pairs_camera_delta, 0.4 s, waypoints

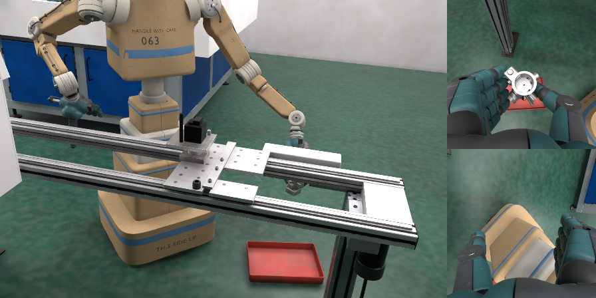R -626 -100 1836, -3 61 79, 22 -77 60, 156, tips 0 -96 181, 43 93 184, 14 93 184, -14 93 184, -43 93 184. L 314 129 1791, -6 97 -22, -100 -6 1, 49, tips 0 34 179, 43 -40 183, 14 -40 183, -14 -41 183, -43 -40 183. Camera 1367, 5 -89 -44

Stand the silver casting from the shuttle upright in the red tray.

R: position x=-5 y=+90 z=+46 rotation rx=+0.2 ry=-0.1 rz=+0.1 thumb thumb_x=+0 thumb_y=+0 thumb_z=+0 index index_x=+0 index_y=+0 index_z=+0 middle middle_x=+0 middle_y=+0 middle_z=+0 ring ring_x=+0 ring_y=+0 ring_z=+0 little little_x=+0 little_y=+0 little_z=+0 | L: position x=-6 y=+91 z=+47 rotation rx=+0.0 ry=+0.0 rz=+0.0 grip=-14 thumb thumb_x=+0 thumb_y=-26 thumb_z=-8 index index_x=+0 index_y=+14 index_z=-3 middle middle_x=+0 middle_y=+14 middle_z=-3 ring ring_x=+0 ring_y=+13 ring_z=-3 little little_x=+0 little_y=+12 little_z=-2
